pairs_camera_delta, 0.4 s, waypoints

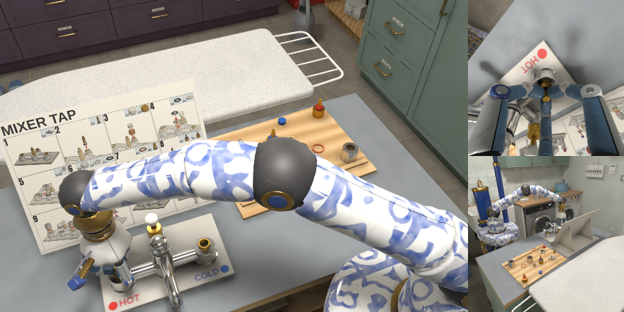R -232 229 876, 2 68 73, -65 -55 53, 6, tips 0 -11 132, 10 5 132, -10 5 132. Base. Camera 853, -3 -68 -73

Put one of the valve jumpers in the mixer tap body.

position x=+0 y=+1 z=+1 rotation rx=+0.0 ry=+0.1 rz=+0.1 grip=+13 thumb thumb_x=+0 thumb_y=-8 thumb_z=+0 index index_x=+6 index_y=+4 index_z=+0 middle middle_x=-8 middle_y=+5 middle_z=+0 | base forward=+0 left=+0 turn_left=+0.0
